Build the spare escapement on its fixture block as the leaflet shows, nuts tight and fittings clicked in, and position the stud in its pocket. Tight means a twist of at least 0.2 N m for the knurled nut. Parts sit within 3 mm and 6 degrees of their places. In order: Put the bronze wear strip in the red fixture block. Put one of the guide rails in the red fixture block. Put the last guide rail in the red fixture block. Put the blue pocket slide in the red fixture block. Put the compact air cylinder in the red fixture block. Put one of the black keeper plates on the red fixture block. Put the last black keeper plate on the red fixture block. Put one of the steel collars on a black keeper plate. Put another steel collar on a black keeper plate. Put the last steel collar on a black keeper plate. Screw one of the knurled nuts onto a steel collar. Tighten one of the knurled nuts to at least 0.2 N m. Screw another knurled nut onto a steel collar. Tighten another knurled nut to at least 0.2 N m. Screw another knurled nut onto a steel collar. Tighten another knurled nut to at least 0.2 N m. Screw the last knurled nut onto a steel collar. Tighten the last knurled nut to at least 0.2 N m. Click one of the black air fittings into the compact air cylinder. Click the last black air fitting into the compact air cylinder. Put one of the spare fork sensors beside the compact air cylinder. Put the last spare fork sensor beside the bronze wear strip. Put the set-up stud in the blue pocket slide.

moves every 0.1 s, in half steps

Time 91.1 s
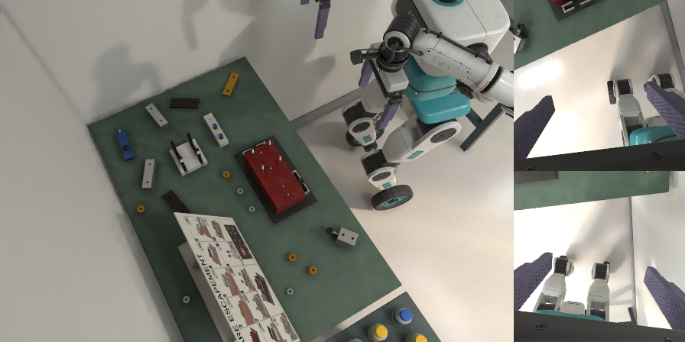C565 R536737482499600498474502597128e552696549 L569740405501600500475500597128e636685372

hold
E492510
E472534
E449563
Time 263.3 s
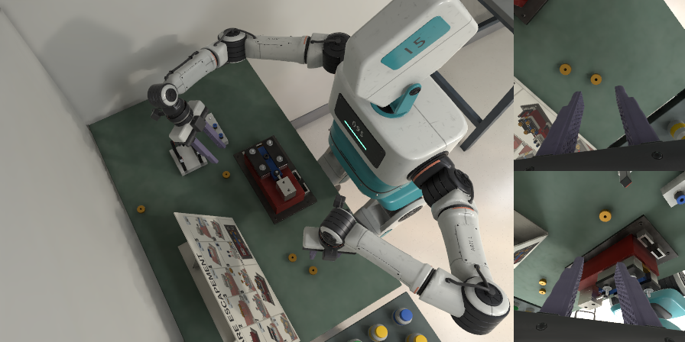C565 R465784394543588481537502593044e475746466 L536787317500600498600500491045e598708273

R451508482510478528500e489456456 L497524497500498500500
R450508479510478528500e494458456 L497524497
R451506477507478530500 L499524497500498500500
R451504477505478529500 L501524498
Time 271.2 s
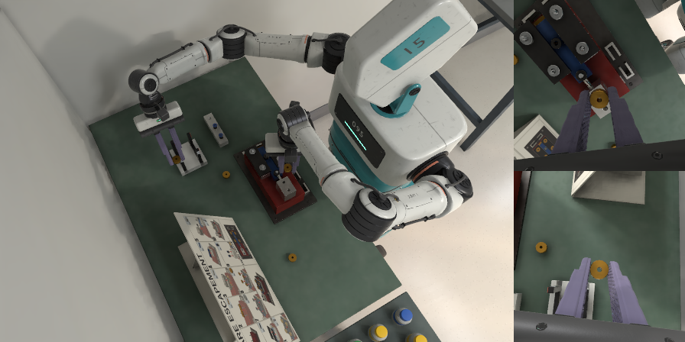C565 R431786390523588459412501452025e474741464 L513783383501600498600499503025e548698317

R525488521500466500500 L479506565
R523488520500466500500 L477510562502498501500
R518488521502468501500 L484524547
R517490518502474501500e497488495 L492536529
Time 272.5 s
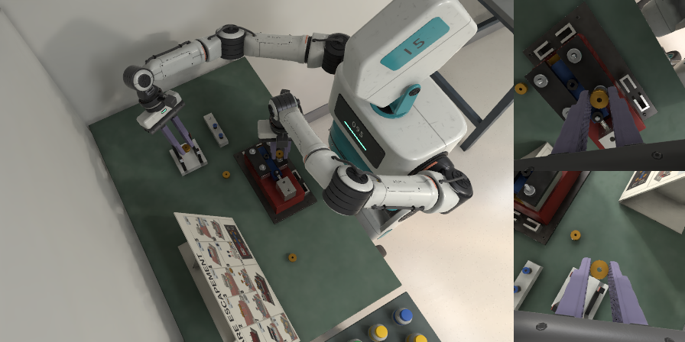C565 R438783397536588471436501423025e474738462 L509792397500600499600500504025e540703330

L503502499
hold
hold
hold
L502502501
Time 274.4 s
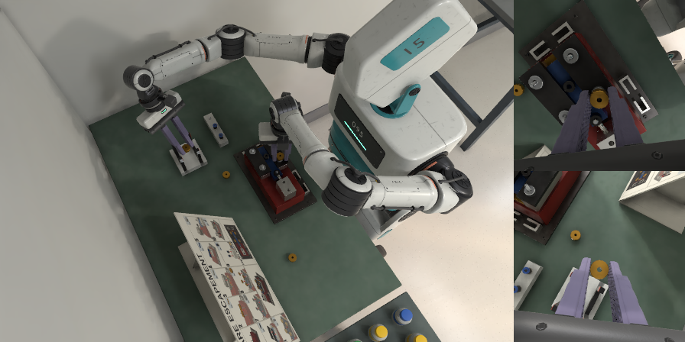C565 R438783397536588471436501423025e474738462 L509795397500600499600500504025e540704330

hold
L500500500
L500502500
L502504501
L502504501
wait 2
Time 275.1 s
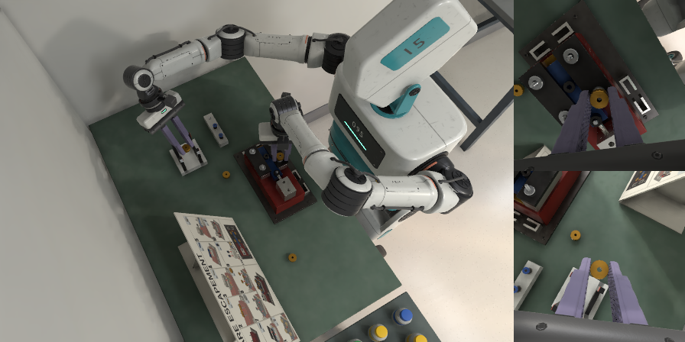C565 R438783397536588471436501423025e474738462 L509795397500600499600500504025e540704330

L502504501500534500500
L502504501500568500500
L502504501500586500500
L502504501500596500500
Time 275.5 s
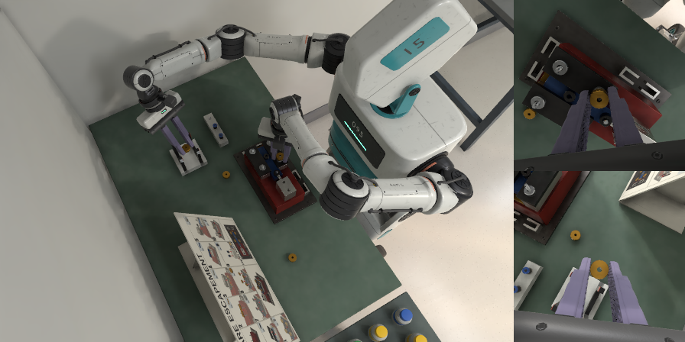C565 R438783397536588471436501423025e474738462 L510795397499600499593500463025e539707329

L502504501500602500500
L502504501498604499500
L502504501498604499500
L502504501501602498500
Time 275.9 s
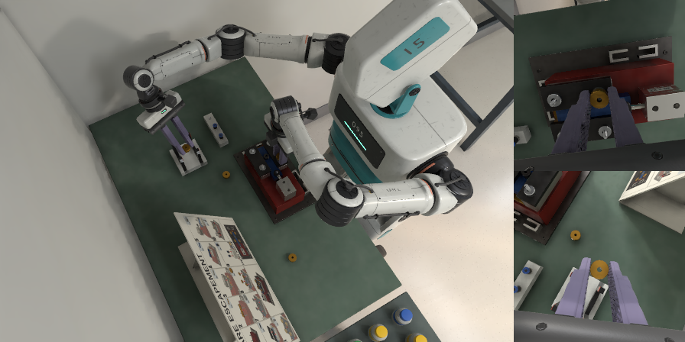C565 R438783397536588471436501423025e474738462 L511795397498600499540500409025e537713327

L503504499501602498500
L503504499498602499500
L503504499498602499500
L503504499499604497500
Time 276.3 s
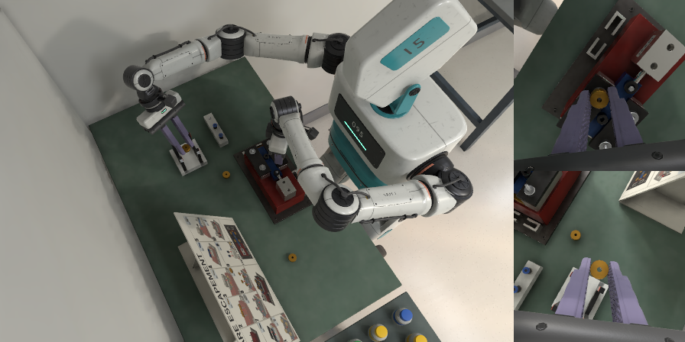C565 R438783397536588471436501423025e474738462 L512795396498600500465499406025e536717325

L503504499499604497500
L501504498498602499500
L501504498500602500500
L501504498500602500500
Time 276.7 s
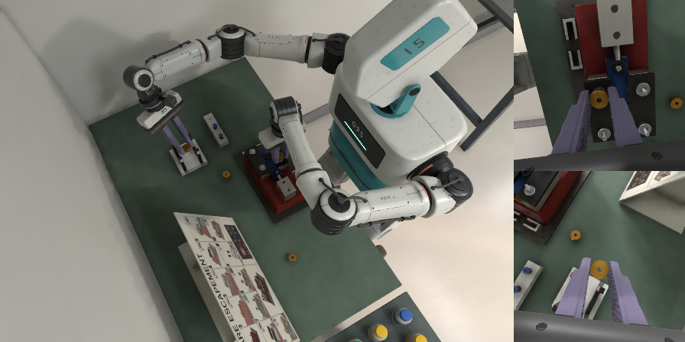C565 R438783397536588471436501423025e474738462 L512795395499600501409500458025e535721325

L501504498498602499500
L501504498498602499500
L501504498498604499500
L501504498498604499500
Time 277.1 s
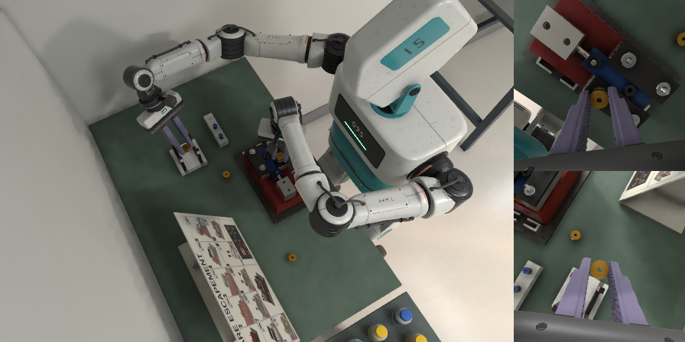C565 R438783397536588471436501423025e474738462 L511795394500600501406500533025e534725324

L501502498500602500500
L501502498500602500500
L501502498498602499500
L501502498498602499500
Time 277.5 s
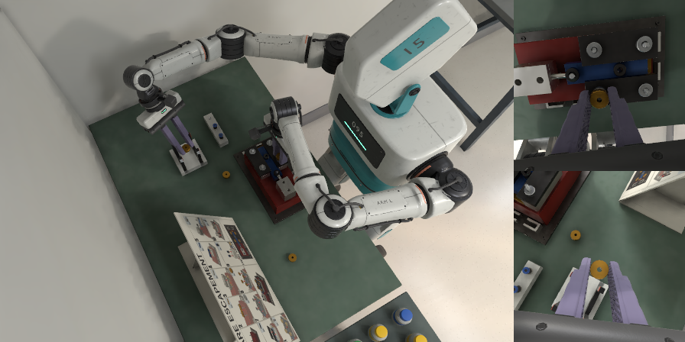C565 R438783397536588471436501423025e474738462 L510795394501600501448499585025e534727324

L501502498500602500500
L501502498498600499500
L501502498498600499500
L501502498500600500500
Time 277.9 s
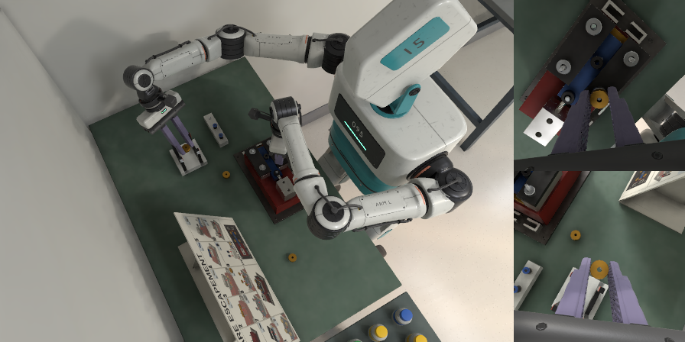C565 R438783397536588471436501423025e474738462 L509795395501600500532500595025e534730324

L501502498498586499500
L500502500498568499500
L500502500500538500500
L500502500500512500500
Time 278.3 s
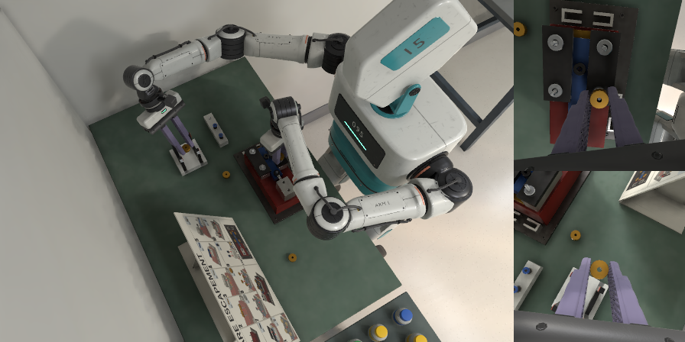C565 R438783397536588471436501423025e474738462 L509795396501600499574500568025e534731324

hold
hold
L500502500500500500514
L500502500500500500510
hold
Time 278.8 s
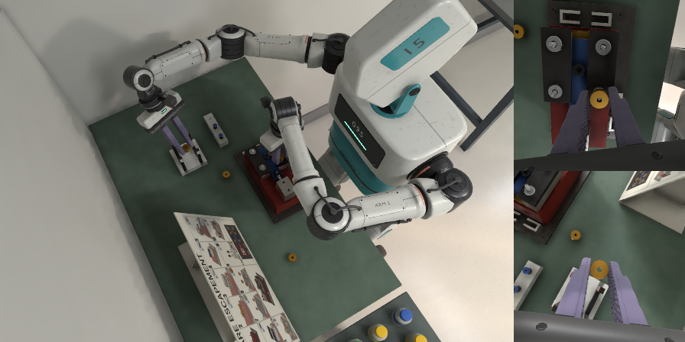C565 R438783397536588471436501423025e474738462 L509795396501600499575500567035e534731324

hold
L500500500
hold
L500500500500482500500
L500500500500452500500
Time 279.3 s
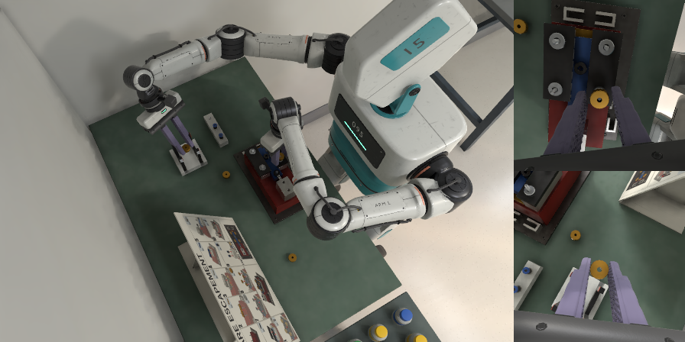C565 R438783397536588471436501423025e474738462 L509795396501600499567500574035e534731324

L500500500500426500500
L500500500500410500500
L501500498500404500500
L501500498500402500500
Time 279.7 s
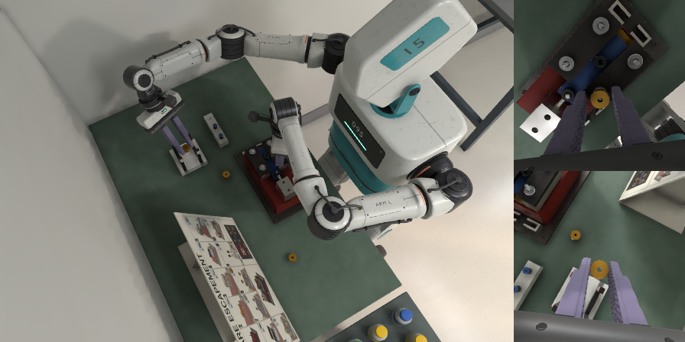C565 R438783397536588471436501423025e474738462 L509795394501600500504500600035e534729324

L500498500500400500500
L499498502500400500500
L499500502500400500500e502482501
L500502500500400500500
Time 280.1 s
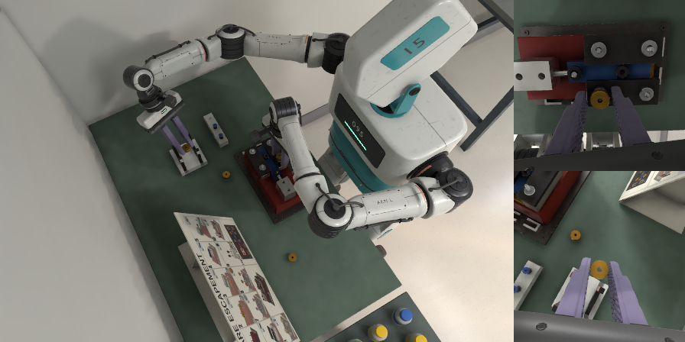C565 R438783397536588471436501423025e474738462 L510795394501600500434500575035e534727324

L500500500499400502500
L502500501500402500500
L502500501502402501500
L498500499502400501500
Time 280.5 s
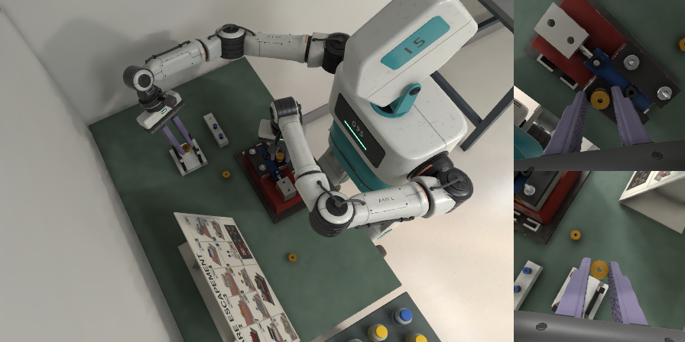C565 R438783397536588471436501423025e474738462 L512795394500600501400500509035e535724324

L500500500500400500500
L500500500500400500500
L500500500500400500500
L500500500500400500500
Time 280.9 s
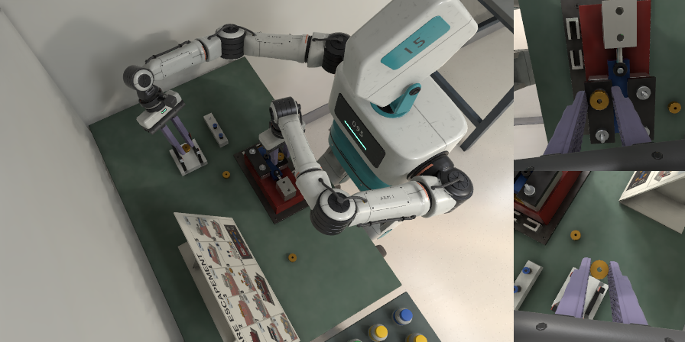C565 R438783397536588471436501423025e474738462 L512795395499600500422500437035e535721325

L502500501500402500500
L502498501500402500500
L500498500499400502500
L500500500499400502500e506476506
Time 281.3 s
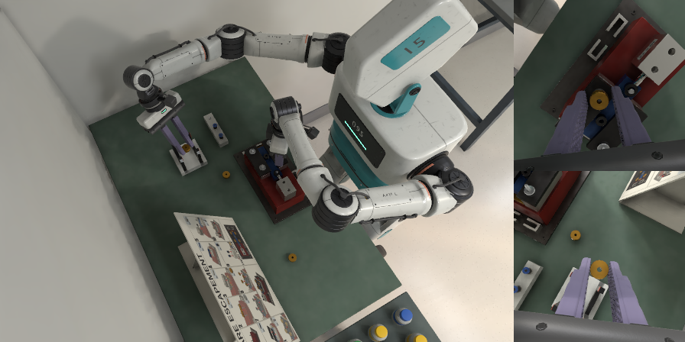C565 R438783397536588471436501423025e474738462 L512795396498600499487499401035e536717326

L500500500500402500500
L500500500500400500500
L498500499502400501500
L501500498500402500500
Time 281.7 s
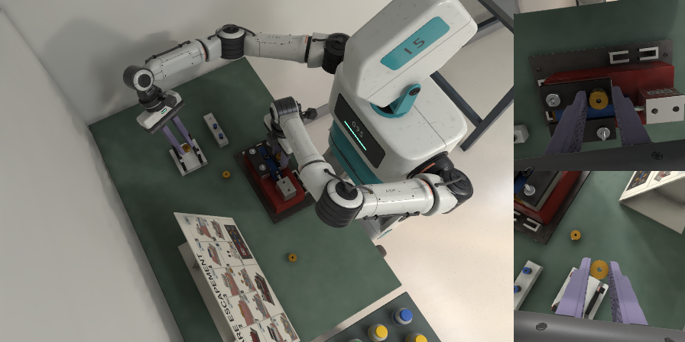C565 R438783397536588471436501423025e474738462 L511795397499600499559500420035e537712327

L501500498500400500500
L499500502500400500500
L500502500500410500500
L500500500500424500500
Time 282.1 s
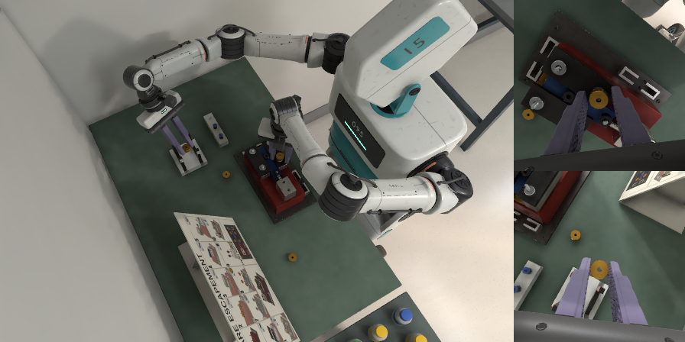C565 R438783397536588471436501423025e474738462 L510796397500600498598500478035e539708329

L500500500500446500500
L499500502500476500500
hold
hold
L501500498500500500466
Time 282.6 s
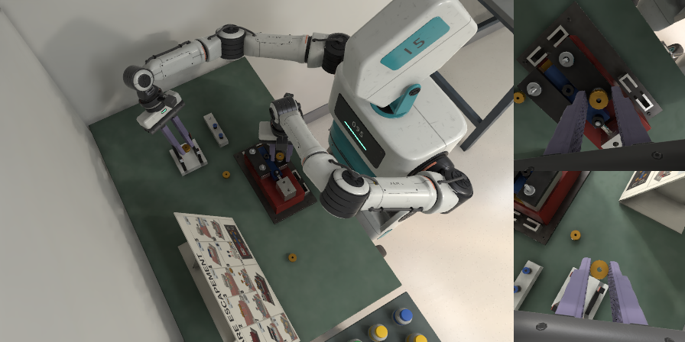C565 R438783397536588471436501423025e474738462 L510795397500600498600500495035e539706330

hold
hold
hold
L502500501
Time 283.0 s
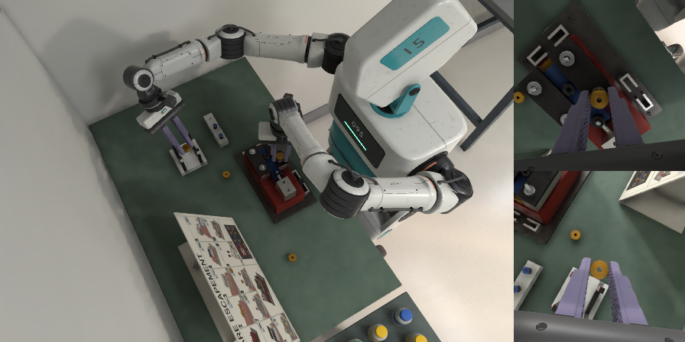C565 R437783397536588471436501423025e474738462 L509795397500600499600500496025e539706329

hold
hold
hold
L502502501500516500500
L502502501500534500500
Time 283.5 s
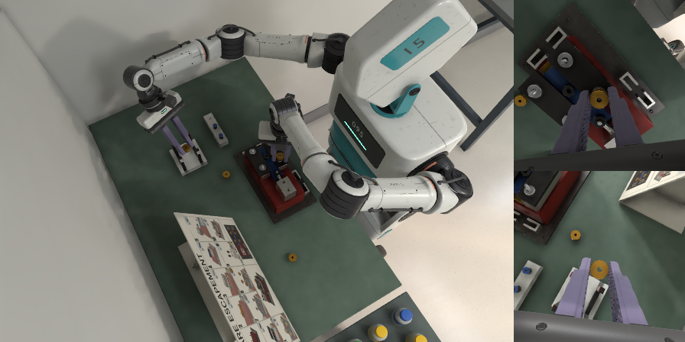C565 R438783397536588471436501423025e474738462 L510795397500600499599500487025e539706329

L502502501500554500500
L502502501500570500500
L502502501500584500500
L502502501500594500500
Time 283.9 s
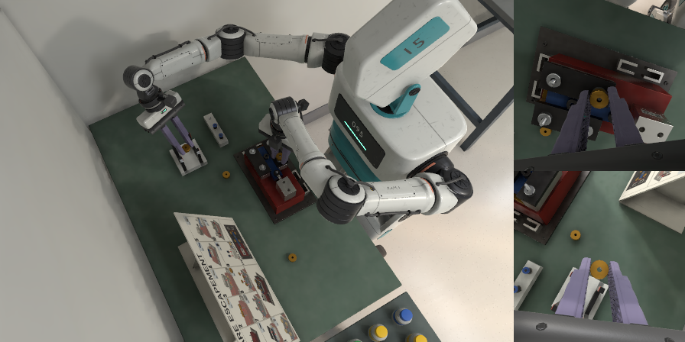C565 R437783397536588471436501423025e474738462 L510796397499600499577500436025e538710328

L502502501500598500500
L502502501500600500500
L502502501500600500500
L502502501500600500500
